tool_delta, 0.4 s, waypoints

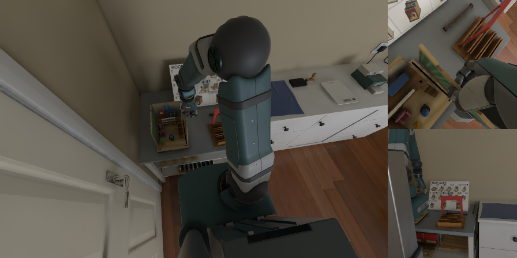R -64 655 458, -58 80 -14, 79 60 15, 0, tips 20 62 114, 23 76 99, 4 78 105. Base. Head -10 61. Camera 1652, 0 87 49, 100 0 0

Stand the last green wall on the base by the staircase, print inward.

R517500522501496494500t502510492i500498500m500498500 B500500500 E501500
